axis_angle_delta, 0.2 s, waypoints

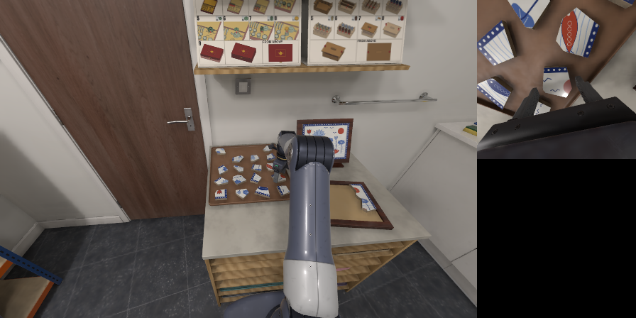R 648 -128 855, 0 -1 -100, 73 -68 0, 75. Base. Camera 27 145 1492, 77 -7 -63, -10 -100 0

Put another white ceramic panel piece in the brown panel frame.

position: 0.0 0.0 -0.6
base: 0.0 0.0 0.0
